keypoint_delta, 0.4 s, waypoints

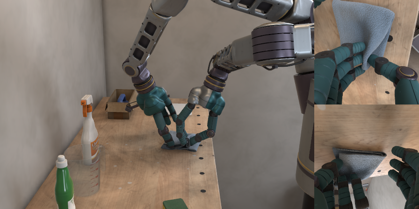R 47 644 1500, 39 89 22, -5 -22 97, 129, tips 0 -80 231, 37 78 235, 0 77 235, -37 77 234. L 130 647 1423, -38 92 -4, 91 37 -20, 7, tips 0 17 229, 37 -16 233, 0 -18 234, -37 -15 233. Camera 699, 0 33 94, 100 0 0

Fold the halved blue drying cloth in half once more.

R500500500500501496500499504t500499501i500500500m500500500r500500500 L498501495484493501497497499t500496499i500502500m500505499r500501500
